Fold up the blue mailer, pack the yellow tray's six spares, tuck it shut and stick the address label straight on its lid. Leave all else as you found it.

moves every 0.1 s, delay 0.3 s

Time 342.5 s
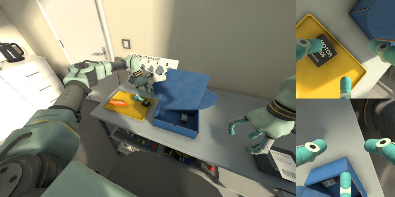C542 R589592295499600500403499475059t500462647i533519647m468519647e630520239 L498616384538588473574453451072t500544646i538478647m462478646e431553344 E522542

hold
hold
hold
hold
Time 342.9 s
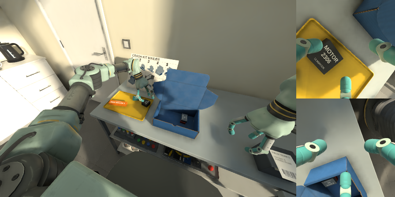C542 R589592295499600500403499475059t500462647i533519647m468519647e630520239 L498620386538588473572453449072t500544646i538478647m462478646e435556345 E522542

hold
L500498497
hold
hold
L500499499
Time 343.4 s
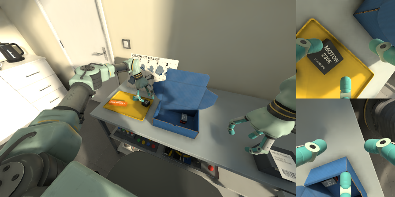C542 R589592295499600500403499475059t500462647i533519647m468519647e630520239 L498620386538589473572453449072t500544646i538478647m462478646e435556344 E522542

hold
hold
L500507500
L499517502500501499500
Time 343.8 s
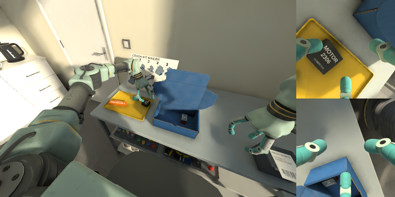C542 R589592295499600500403499475059t500462647i533519647m468519647e630520239 L498620386538589473572454449072t500544646i538478647m462478646e435556344 E522542

L499527503
L499531502
L499528500
L499521499
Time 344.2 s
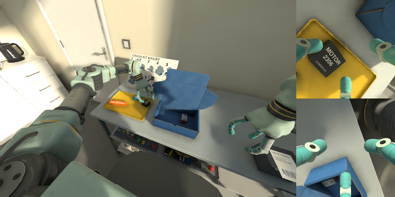C542 R589592295499600500403499475059t500462647i533519647m468519647e630520239 L498623386538588472572453449072t500544646i538478647m462478646e436558345 E522542

L500511498
hold
hold
Lt500496500i496502500m504502500
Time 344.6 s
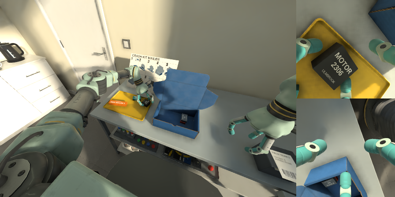C542 R589592295499600500403499475059t500462647i533519647m468519647e630520239 L498633387538588472571453448072t500544646i538478647m462478646e439564345 E522542

L499498499t500488500i489506500m510506500
Lm510506500
Lt500498500i496502499m504502499
Lt500497499i493504498m507503498
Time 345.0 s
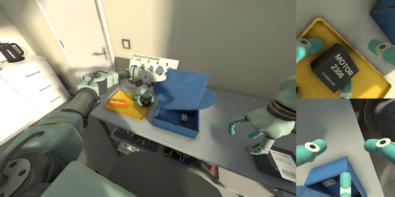C542 R589592295499600500403499475059t500462647i533519647m468519647e630520239 L498634387538588472571453448068t500542646i536479647m463479647e439565345 E522542

Lt500493498i488506496m512506496
Lt500491497i486507495m514507495
Lm514506496
Lt500498499
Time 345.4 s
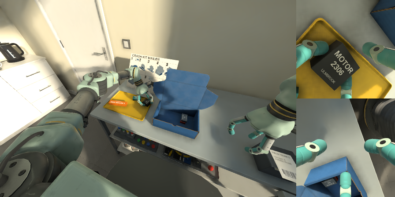C542 R589592295499600500403499475059t500462647i533519647m468519647e630520239 L498634387538588472571453448053t500533646i531484647m469483646e439565345 E522542

Lm513503497
hold
hold
hold
hold
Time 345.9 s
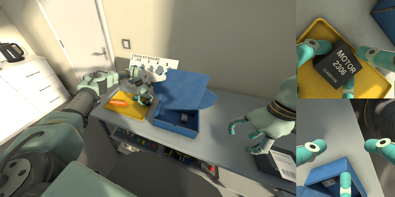C542 R589592295499600500403499475059t500462647i533519647m468519647e630520239 L498634387538588472571453448045t500526643i530487645m469488645e439565345 E522542

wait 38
L500489498
L499478497500499501500
L497463491501494503500
L493455481501487505500
L489456471501477507500
L487462463501470508500
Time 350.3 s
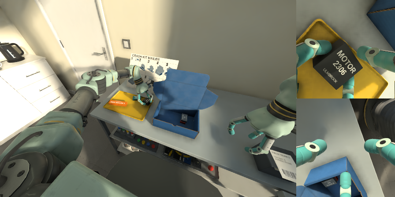C542 R589592295499600500403499475059t500462647i533519647m468519647e630520238 L498630387538588473572453449045t500526643i530487645m469488645e438563345 E522542

L490470461501465509500
L500476463501462508500
L511480466501460507500
L520483470502458505500
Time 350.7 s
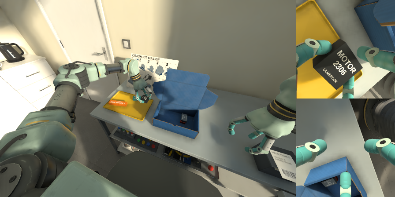C542 R589592295499600500403499475059t500462647i533519647m468519647e630520239 L495616378536592484587461470045t500526643i530487645m469488645e423553342 E522542

L532487476503457504500
L545492482504456502500
L557496486504455500500
L563499489505454497500
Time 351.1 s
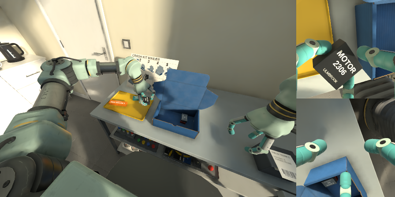C542 R589592295499600500403499475059t500462647i533519647m468519647e630520239 L498610368532595503594468513045t500526643i530488645m469488645e415547338 E522542

L566500489506453494500
L566501489508453492500
L553506491508458491500
L533513494507466492500
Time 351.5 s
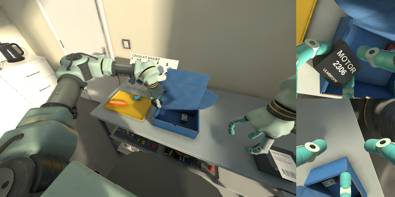C542 R589592295499600500403499475059t500462647i533519647m468519647e630520239 L517608364525594524575466557045t500526643i530488645m469488645e430544343 E522542

L513515497504478494500
hold
hold
hold
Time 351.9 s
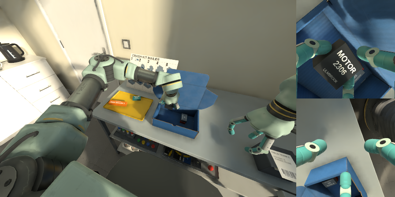C542 R589592295499600500403499475059t500462647i533519647m468519647e630520239 L533611362518590540541456580045t500526643i530488645m469488645e453546345 E522542

hold
L499507498
L498516498
L498530499
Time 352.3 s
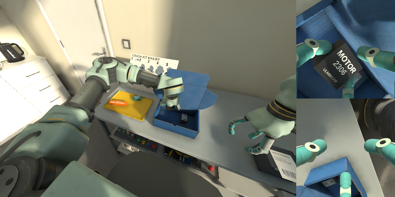C542 R589592295499600500403499475059t500462647i533519647m468519647e630520239 L534613362517588544532453582045t500526643i530488645m469488645e456548345 E522542

L498538500
L498542499
L498537499
L499526499
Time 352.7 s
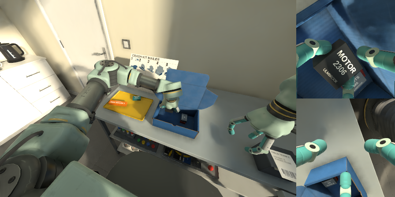C542 R589592295499600500403499475059t500462647i533519647m468519647e630520239 L534620362517589543532454582045t500526643i530488645m469488645e456551346 E522542

L499516499i488503497m512503497
L499508499t500504501i492501498m508501498
Lt500510502i499497500m501497500
Lt500513503i505494501m496494501
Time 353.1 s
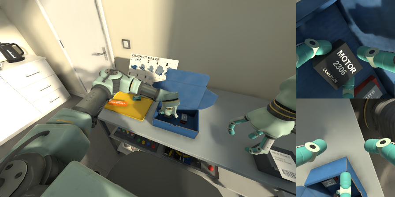C542 R589592295499600500403499475059t500462647i533519647m468519647e630520239 L534632361517589543532454582045t500526643i530488645m469488645e457561345 E522542

Lt500510502i505493501m495493501
Li504493501m496493501
Li502497500m498496500
Li500499500m500499500
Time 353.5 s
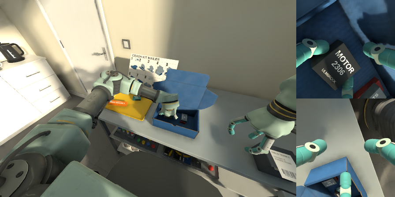C542 R589592295499600500403499475059t500462647i533519647m468519647e630520239 L534634362517588543533453582058t500537646i533484646m467484646e457562345 E522542

Lt500502500
hold
hold
hold
hold
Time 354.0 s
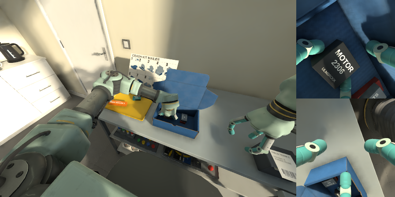C542 R589592295499600500403499475059t500462647i533519647m468519647e630520239 L534634362517589543533453582065t500540646i535479647m465479647e457562345 E522542

L498498500t500501501
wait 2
L499499500
Lt500501500
hold
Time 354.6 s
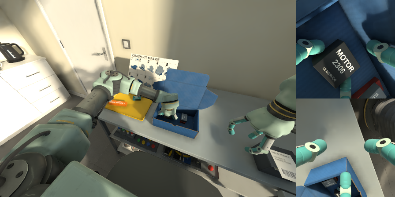C542 R589592295499600500403499475059t500462647i533519647m468519647e630520239 L534634362517588543532453582065t500541647i535479647m465479647e457562345 E522542

hold
L499490499
L499479499
L499460499
L496447499500499500500t500503499i502499500m498499500
L485441500500498500500
L471446502500496500500t500503500i504498500m497498500
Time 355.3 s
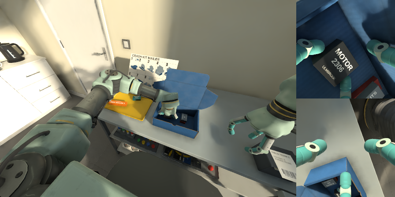C542 R589592295499600500403499475059t500462647i533519647m468519647e630520239 L534631362517588543532453582066t500541647i535479647m465479647e457561345 E522542

L451464507500494500500t500503500i504498500m496498500
L435481511500492500500t500504500i504498500m496498500
L424494513499491500500t500504500i504498500m495497500e433496492
L422497514499491500500t500503500e431496487
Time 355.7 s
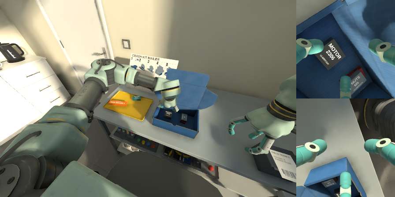C542 R589592295499600500403499475059t500462647i533519647m468519647e630520239 L530613362516588544531453583070t500544646i537478647m463478647e452549346 E522542

L424498518500491500500t500505500i505497500m495497500e435498483
L429499525500490501500m497498500e442503482
L440502539500490501500t500505500i504497500m496498500
R500498499 L453504554500489500500
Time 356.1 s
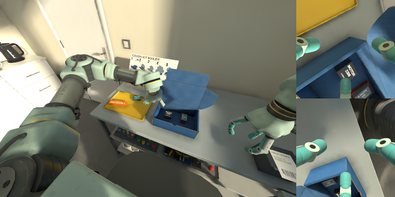C542 R589592295499600500403499475059t500462647i533519647m468519647e630520239 L507609366512589545522454586081t500548646i542476647m458476647e430545343 E522542

L468508566500490500500
L478511571500490500500i501500500
L485514570501491500500
L488518562501492500500
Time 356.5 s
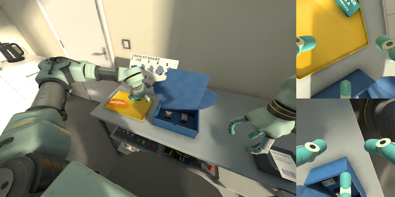C542 R589592295499600500403499475059t500462647i533519647m468519647e631520239 L485609379506589546512454588091t500554646i546473647m454473647e413547338 E522542

L492520541
L496519520
L499513504
L501506499
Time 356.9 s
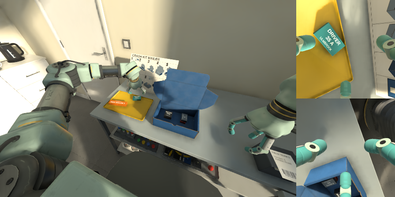C542 R589592295499600500403499475059t500462647i533519647m468519647e630520239 L478614403501589546502454589092t500554646i547473647m453473647e417551339 E522542

hold
L501499498501500500500
hold
hold
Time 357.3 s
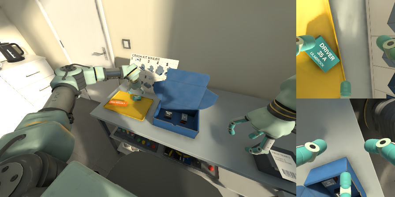C542 R589592295499600500403499475059t500462647i533519647m468519647e630519239 L476620408501589546500454589092t500555646i547473647m453473647e419555340 E522542

L497507499
L495516499
L494527499
L496531498
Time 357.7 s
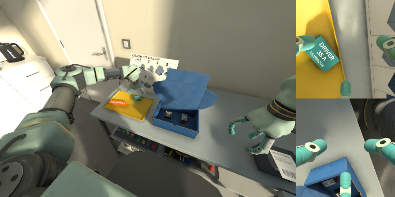C542 R589592295499600500403499475059t500462647i533519647m468519647e630519239 L477620408500588547501453588092t500555646i547473647m453473647e419555340 E522542

L498528498
L499521498
L500511499
hold
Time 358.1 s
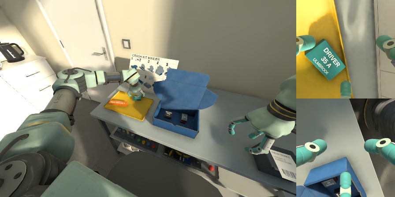C542 R589592295499600500403499475059t500462647i533519647m468519647e630520239 L475628408500588547501453588092t500555646i547473647m453473647e419560340 E522542

hold
Lt500495500i496502500m504502500
Lt500488500i489505500m511506500
Lt500488500i489505500
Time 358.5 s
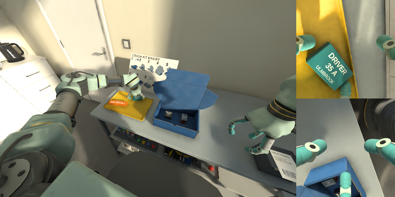C542 R589592295499600500403499475059t500462647i533519647m468519647e630520239 L475633408500588547501453588092t500555646i547474646m453473647e419563340 E522542

Lt500497500i495502500m505502500
Lt500495499i492504499m508504499
Lt500492498i486507497m514507497
Lt500491498i486507497m514507497
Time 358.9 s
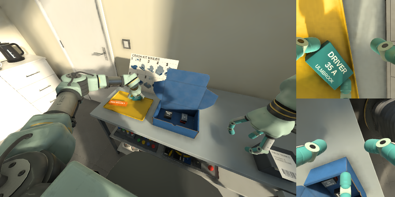C542 R589592295499600500403499475059t500462647i533519647m468519647e630520239 L475634408500588547501453588074t500544646i540477647m460478647e420563340 E522542

Lt500495499
Lt500505502i497497501m503498501
Lm503497501
Li496497501m504497501
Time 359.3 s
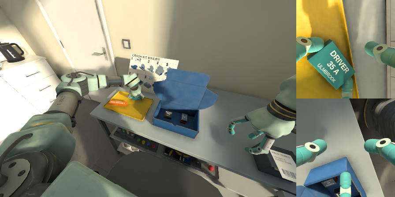C542 R589592295499600500403499475059t500462647i533519647m468519647e630519239 L475634408500588547501453588065t500537645i539482646m462481646e420563340 E522542

Li494499500m505499500
Lm506500499
Li493500499m507500499
Li493500499
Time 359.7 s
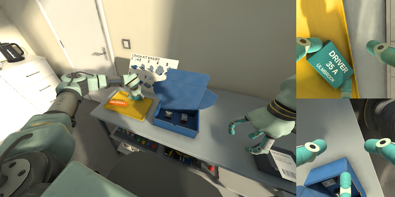C542 R589592295499600500403499475059t500462647i533519647m468519647e630519239 L475634408501588547501453588071t500541647i539478647m461478647e420563340 E522542

Li492501499m508501499
L500499498i491501499
Lm509502499
Li490501498m509502498
Li490502498m510502498
Li489502498
Lm511502498
Li489502498
L500493499i488502498m512503498e504494502
L500485499
L502472494i487502498m513503498
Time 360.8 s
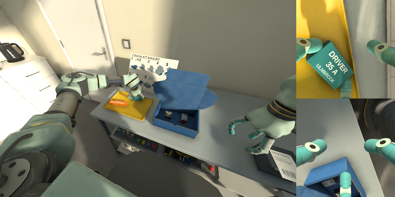C542 R589592295499600500403499475059t500462647i533519647m468519647e630519239 L475634408500588547501453588070t500541647i538478647m461478647e420563340 E522542

L504461484501501500500i487503498
L507457468501504500500i486503498m514503498
L511460449502506500500
L515467435501508500500m515503497
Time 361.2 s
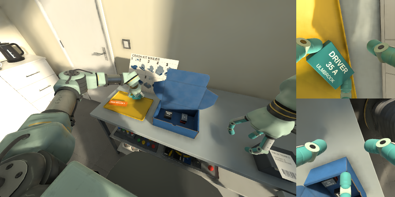C542 R589592295499600500403499475059t500462647i533519647m468519647e630520239 L476629407501588547501453588070t500541647i538478647m461479647e419560340 E522542

L518471429502509500500i485503497
L526474432502509499500m516503497
L537478438503510499500i484503497
L552484450502510499500m516503497e537488514
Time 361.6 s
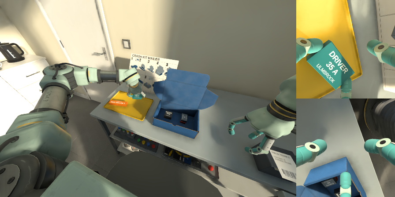C542 R589592295499600500403499475059t500462647i533519647m468519647e631520239 L480616390504587549507451587070t500541647i538479647m462479647e413552338 E522542

L564490463502510500500i483503497m517503497e555490519
L572495475502509500500e565494520
L576498482503509500500e572497517
L577500484503509499500i482503497m518503497
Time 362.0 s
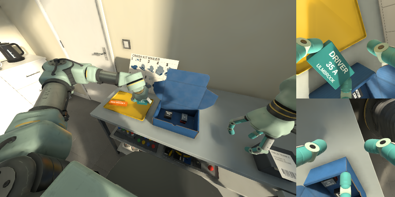C542 R589592295500600500403500475059t500462647i533519647m468519647e631520239 L493609371511585551516448584069t500541647i538479647m462479647e416548339 E522542

L577500485504509499500
L563505486503508499500m519503496
L540512491503507499500i481504496
L517515495
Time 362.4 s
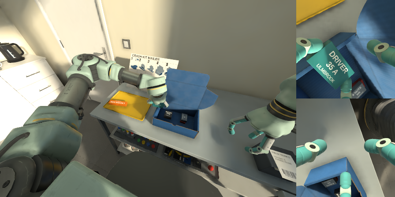C542 R589592295499600500403499475059t500462647i533519647m468519647e630519239 L519608364516584552525445580069t500541647i538479647m462479647e439545345 E522542

Li480504496m520504496
L499503500
Lm521504496
Li479504496
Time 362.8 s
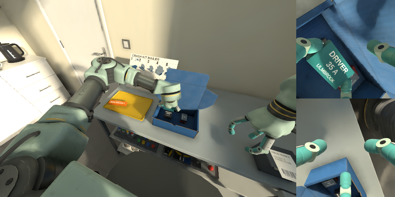C542 R589592295499600500403499475059t500462647i533519647m468519647e630519239 L533612361521582553530443576069t500541647i538479647m462479647e454548346 E522542

hold
Li478504495m521503496
Lm522503496
Lm522504495
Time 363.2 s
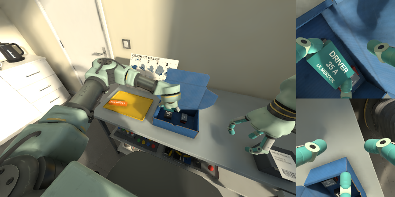C542 R589592295499600500403499475059t500462647i533519647m468519647e630519239 L534613362521582553530443576069t500541647i538479647m462479647e455549346 E522542

L498499500i477504495m523504495
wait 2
L498498499
Li476504495m524504495
L499499499i476504494
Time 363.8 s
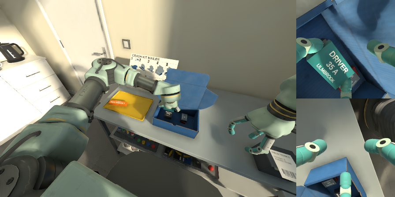C542 R589592295499600500403499475059t500462647i533519647m468519647e630519239 L533613362521582553530443576069t500541647i538479647m462479647e454549346 E522542

L499505499i475504494m524504494
L499513499m525504494
L499523499
L499529499
L499528499i474504494m526504494
L499521499
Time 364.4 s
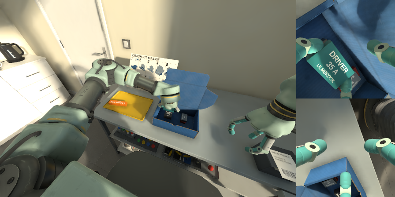C542 R589592295499600500403499475059t500462647i533519647m468519647e630519239 L533615362521582553530443576069t500541647i538479647m462479647e454551346 E522542

L499513499i474504493m526504493
L499508499t500505500i477502494m523501494
Lt500510500i482499496m518498496
Li483498496m517497496
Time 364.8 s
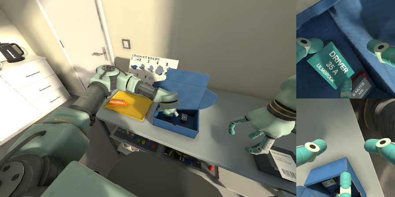C542 R589592295499600500403499475059t500462647i533519647m468519647e630519239 L533624362521582553530443576069t500541647i538479647m462479647e455557346 E522542

L499499499i484498497m515498497
Li485499497m514500497
Lt500502500i486500497m513500497
Lt500502500i488500498m512501498
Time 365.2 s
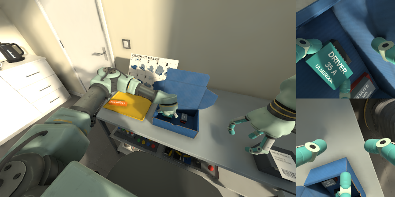C542 R589592295499600500403499475059t500462647i533519647m468519647e630519239 L533627362521582553530443576076t500549647i538477646m462476647e455559346 E522542

Li489501498
Lt500503500i490501498m511501499
Li491501499m510501499
Li492501499m508501499
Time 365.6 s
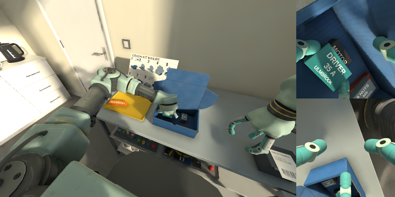C542 R589592295499600500403499475059t500462647i533519647m468519647e630519239 L533627362521582553530443576079t500550647i538474646m461474646e455559346 E522542

Li493501499m507501499
Li494501499
Li495501500m506501500
Li496501500m504501500
Li496501500
Li497501500m503501500
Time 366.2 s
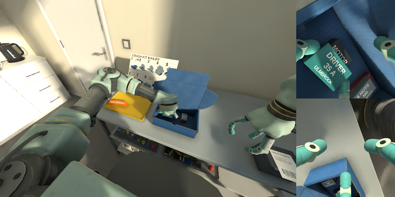C542 R589592295499600500403499475059t500462647i533519647m468519647e630519239 L533627362521582553530443576080t500551647i539474646m461474646e455559346 E522542

Li498501500m502501500
Li499501500m501501500
Lt500501500i499501500m500501500
Li500501500m499500500
